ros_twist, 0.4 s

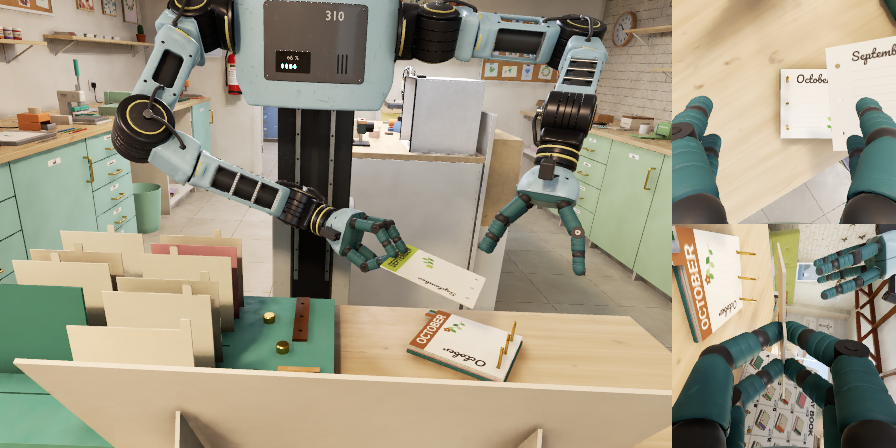R 345 155 139, 59 79 -14, -1 18 98, 0, tips 19 -6 129, 19 6 130, -19 5 130, -19 -6 130. L 426 348 180, 36 -23 -91, -54 -84 0, 112, tips 18 66 131, 19 -66 131, -19 -66 131, -19 66 131. Base. Camera 1062 39 441, -94 2 -33, 0 100 4

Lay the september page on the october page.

right_twist: {linear: {x: 0.046, y: 0.110, z: -0.064}, angular: {x: 0.12, y: 0.07, z: -0.13}}
right_gripper: {position: 0.000}
right_thumb: {thumb_x: 0.000, thumb_y: 0.000, thumb_z: 0.000}
right_index: {index_x: 0.000, index_y: 0.000, index_z: 0.000}
right_middle: {middle_x: 0.000, middle_y: 0.000, middle_z: 0.000}
right_ring: {ring_x: 0.000, ring_y: 0.000, ring_z: 0.000}
left_twist: {linear: {x: 0.000, y: 0.000, z: 0.000}, angular: {x: 0.00, y: 0.00, z: 0.00}}
left_gripper: {position: 0.112}
left_thumb: {thumb_x: 0.000, thumb_y: 0.000, thumb_z: 0.000}
left_index: {index_x: 0.000, index_y: 0.000, index_z: 0.000}
left_middle: {middle_x: 0.000, middle_y: 0.000, middle_z: 0.000}
left_ring: {ring_x: 0.000, ring_y: 0.000, ring_z: 0.000}
cmd_vel: {linear: {x: 0.000, y: 0.000}, angular: {z: 0.000}}
